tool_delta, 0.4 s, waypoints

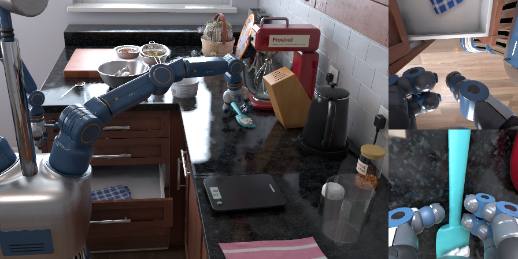R 205 738 1704, 19 97 14, 96 -21 17, 22, tips 0 -22 106, 15 23 109, -15 22 110. L -623 883 1629, 0 100 0, 11 0 -99, 7, tips 0 2 115, 15 -28 96, -15 -28 95. Camera 1664, 1 44 90, 100 -3 0

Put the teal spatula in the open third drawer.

R499501506499500501490t500503502i500493500m500493500 L502500500500500500501t500500500i500500500m500501500
